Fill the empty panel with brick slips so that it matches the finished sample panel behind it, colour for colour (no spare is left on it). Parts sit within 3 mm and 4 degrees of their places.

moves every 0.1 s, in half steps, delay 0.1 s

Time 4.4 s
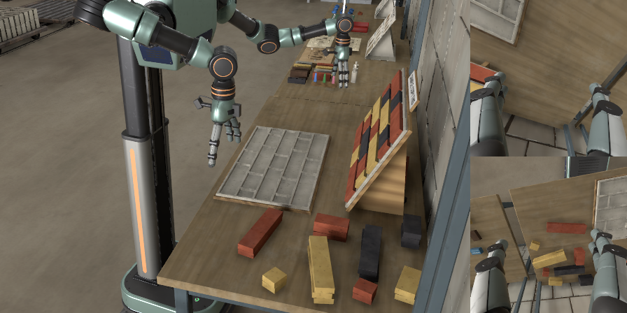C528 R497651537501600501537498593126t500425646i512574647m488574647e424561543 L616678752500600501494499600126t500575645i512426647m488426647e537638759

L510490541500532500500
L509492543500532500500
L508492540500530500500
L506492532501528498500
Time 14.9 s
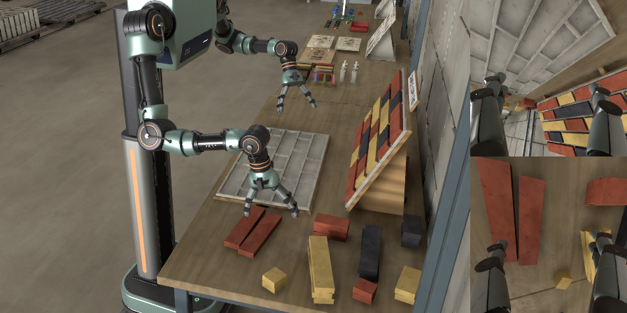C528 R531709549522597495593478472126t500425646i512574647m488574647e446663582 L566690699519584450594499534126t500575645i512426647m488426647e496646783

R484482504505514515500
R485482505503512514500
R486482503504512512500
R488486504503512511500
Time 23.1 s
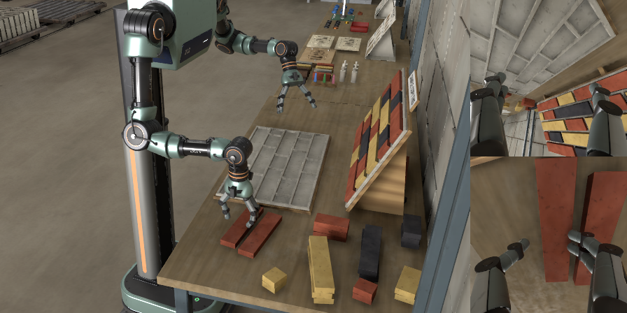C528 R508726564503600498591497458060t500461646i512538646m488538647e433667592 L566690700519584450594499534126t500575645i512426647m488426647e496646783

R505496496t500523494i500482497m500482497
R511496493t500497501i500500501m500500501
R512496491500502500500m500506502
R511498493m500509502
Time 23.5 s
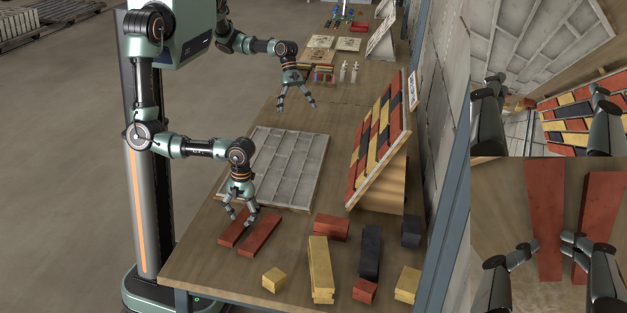C528 R509725563501600499591498458038t500474644i512528646m488528646e435667592 L566690699519584450594499534126t500575645i512426647m488426647e496646783

R508500495m500504500
hold
hold
R497500501
R495500501t500496500i500504500m500503500
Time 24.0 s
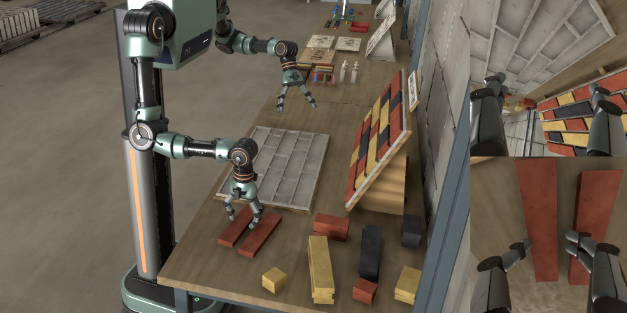C528 R511725562501600499590498457053t500464646i512535647m488535647e437667592 L566690699519584450594499534126t500575645i512426647m488426647e496646783

R491500504t500495500
R489500503i500503500m500503500
R489504503t500499500
R492508502500498500500
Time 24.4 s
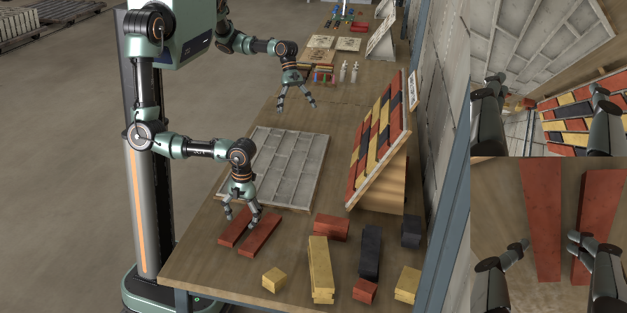C528 R509726562501600499590498457060t500460646i512538647m488537647e436667592 L566690699519584450594499534126t500575645i512426647m488426647e496646783

R496514500
R498516499
R500512500
R499508502
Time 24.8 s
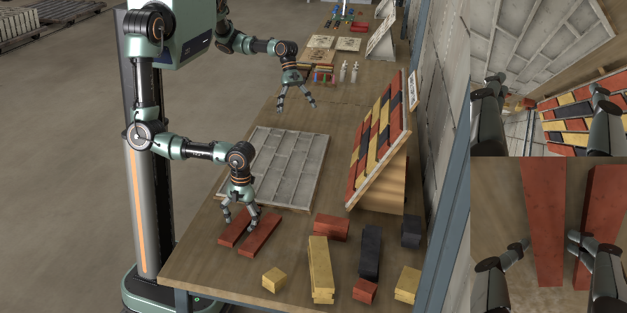C528 R509729562501600499591499458060t500460646i512538647m488537646e436667592 L566690699519584450594499534126t500575645i512426647m488426647e496646783

R499504502
hold
hold
Rt500504500i500496500m500496501
Rt500512500i500490500m500495500
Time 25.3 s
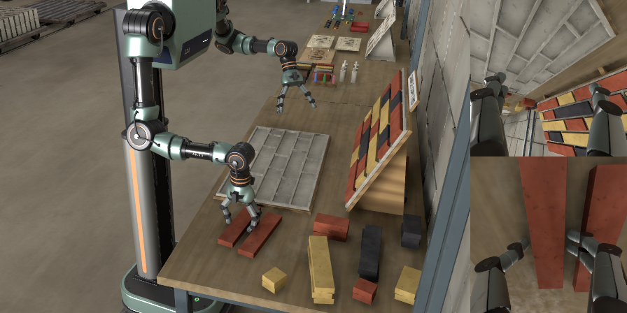C528 R509729563502600499591498458059t500460646i512537647m488536646e436667593 L566690700519584450594499534126t500575645i512426647m488426647e496646783

Ri500495500m500495500
Rt500505500i500495500m500495500
Rt500499500i500499500m500495500
Rt500507498i500495499m500496499
Rt500519495i500487497m500488497
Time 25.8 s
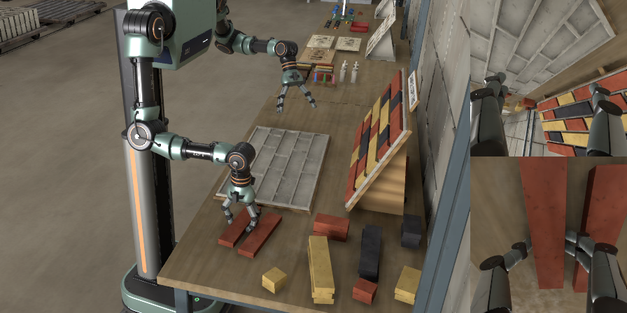C528 R509729562501600499591498458047t500467646i512531647m488531647e436667593 L566690700519584450594499534126t500575645i512426647m488426647e496646783

Rt500529490i500479495m500481495
Rt500531488i500477493m500479494
R497496501t500529489i500477494
R498484499t500528490i500478494
R498468499t500527490
R503448499t500526491i500479494m500480495
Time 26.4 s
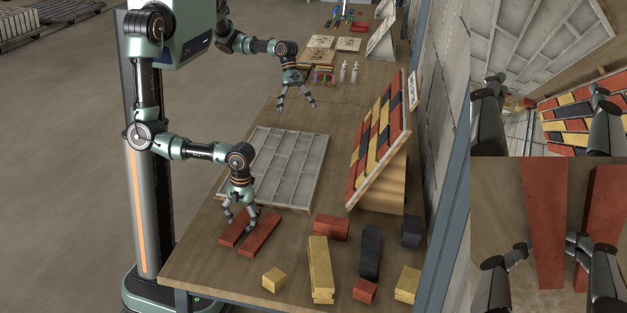C528 R509729563501600499591499458044t500470645i512531646m488531646e436667593 L566690699519584450594499534126t500575645i512426647m488426647e496646783

R509432501
R532428501500502500500
R559434503
R582456503500502500500
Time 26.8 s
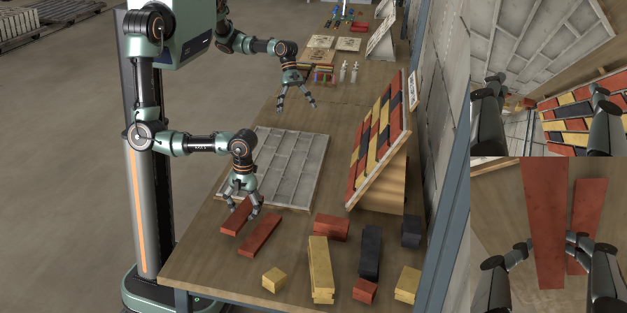C528 R512717562501600499591498458044t500470645i512531646m488531646e438667590 L566690699519584450594499534126t500575645i512426647m488426647e496645783

R597478503500502500500
R600492500500502500500
R594494499500502500500
R584494500498502499500
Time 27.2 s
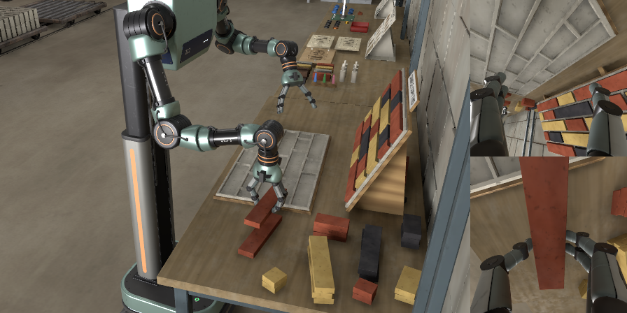C528 R531712563501600499590499456044t500470645i512531646m488531646e459664593 L566690699519584450594499534126t500575645i512426647m488426647e496646783

R567494501498502499500
R553494502499502497500
R539494501499502497500
R517496499t500525492
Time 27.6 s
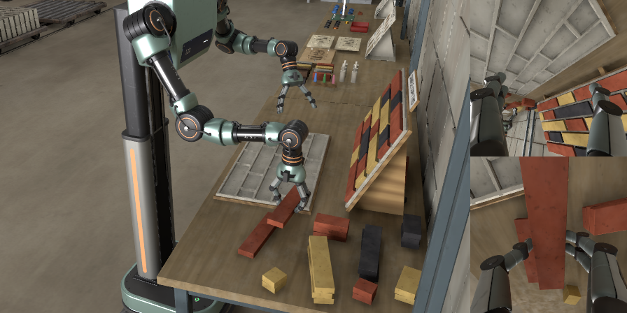C528 R547711563501600499589499455044t500470645i512531646m488531646e474658594 L566690699519584450594499534126t500575645i512426647m488426647e496645784

R504496500
hold
hold
B498503505
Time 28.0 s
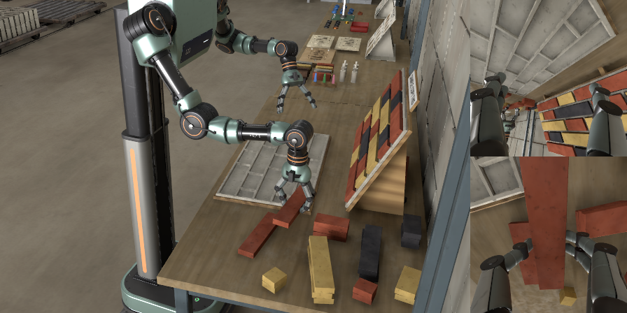C528 R550711563501600499589498454044t500470645i512531646m488531646e477656594 L566690699519584450594499534126t500575645i512426647m488426647e496645784

B492513519
B483526537
B475535551
B472539557
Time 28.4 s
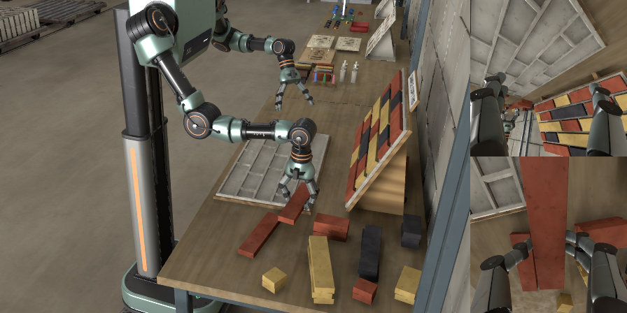C528 R555713572501600500591499459044t500470645i512531646m488531646e480657602 L564690709522585452592499539126t500575645i512426647m488426647e489645792

B475536553
B482528541
B491513521
R502506478
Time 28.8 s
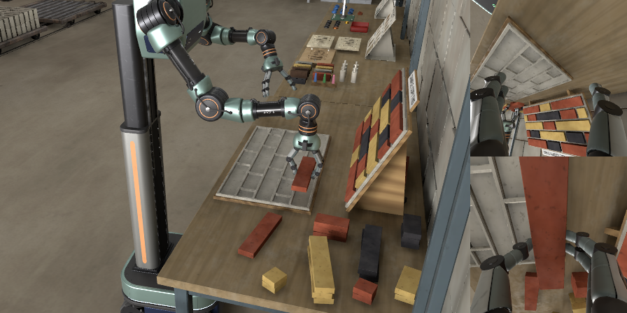C528 R563710613502600498596498473044t500470645i512531646m488531646e486657626 L552690750529584454585500552126t500575645i512426647m488426647e467645816

hold
hold
hold
hold
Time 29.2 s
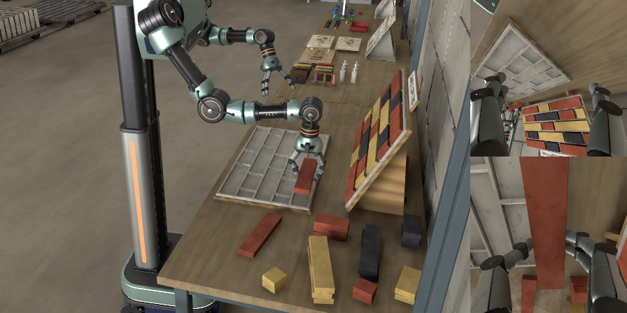C528 R565713609501600500597499474044t500470645i512531646m488531646e487656626 L553689746529585455585499553126t500575645i512426647m488426647e466646815

hold
hold
hold
hold
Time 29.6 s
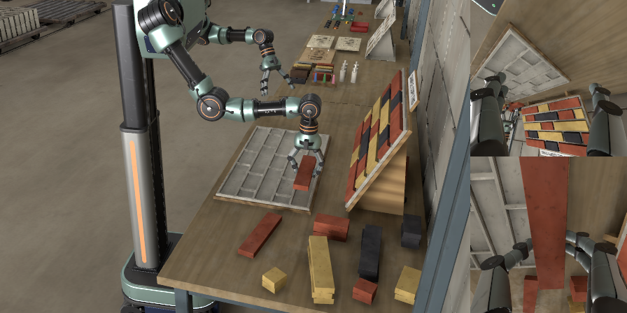C528 R564711612502600499597498474044t500470645i512531646m488531646e486657627 L552690750529584455585499553126t500575645i512426647m488426647e466645816

hold
R497500501
R495508501
R494522499
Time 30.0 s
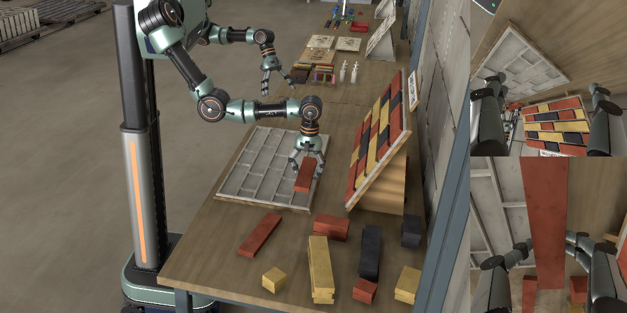C528 R565712611502600499597498474044t500470645i512531646m488531646e486657627 L552690748529584455585499553126t500575645i512426647m488426647e466645816

R496530495
R497534493
R499532495
R498524496
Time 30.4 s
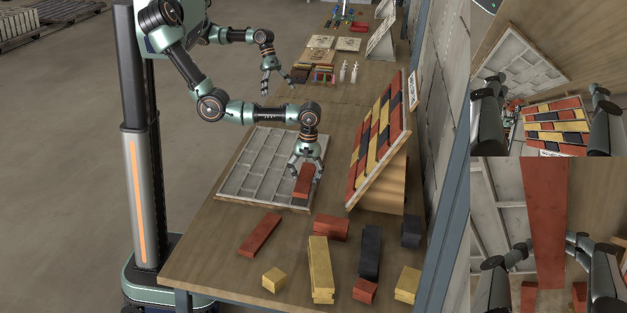C528 R564718611501600499597499474044t500470645i512531646m488531646e486657627 L552690749529584455585499553126t500575645i512426647m488426647e466645816

R495516497500502500500
hold
R498500499
R498496499
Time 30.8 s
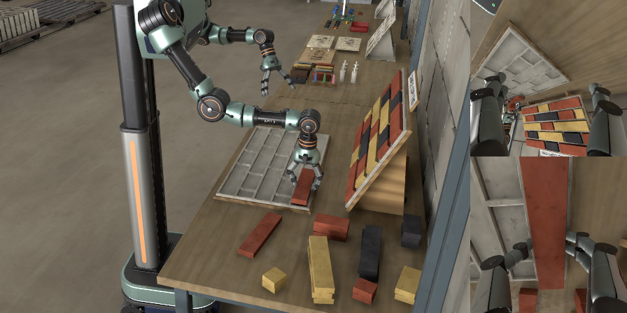C528 R564723610501600499596499473044t500470645i512531646m488531646e486656626 L552690748529584455585499553126t500575645i512426647m488426647e466645816

hold
hold
R497496501
R498496503
R500496507
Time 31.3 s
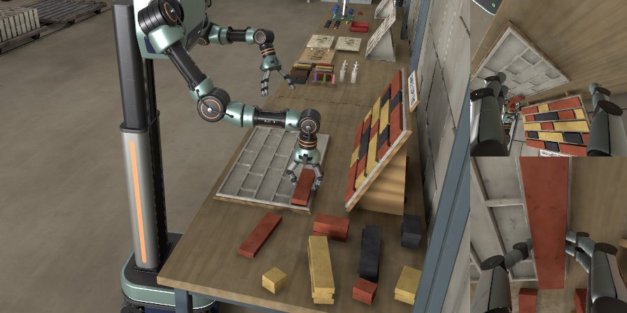C528 R564723610501600499596499473044t500470645i512531646m488531646e486656626 L552690748529584455585499553126t500575645i512426647m488426647e466645816

R500498507
R500498507501498498500
R500498504
R499498502
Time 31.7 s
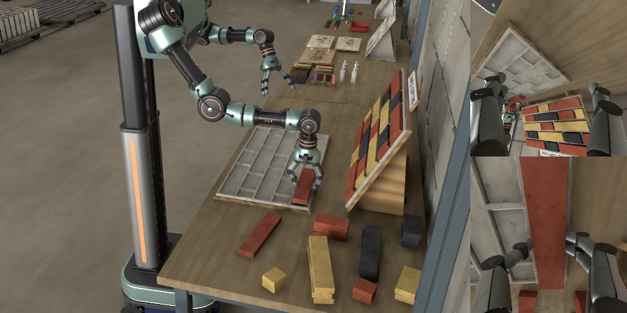C528 R564724612502600499597498474044t500470645i512531646m488531646e487656627 L552690748529584455585499553126t500575645i512426647m488426647e466645816

R497500501
R496500500
hold
R498498499
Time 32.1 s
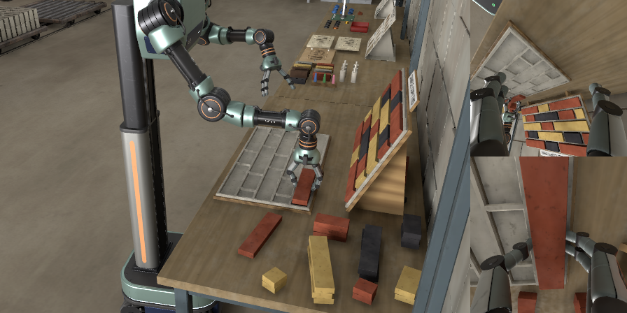C528 R564724612502600499597498474044t500470645i512531646m488531646e487656627 L552690748529584455585499553126t500575645i512426647m488426647e466645816

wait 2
R498498499t500518495i500485496m500485496
Rt500506499i500495499m500495499
Rt500499500i500501500m500501500
Rt500498500i500502500m500502500
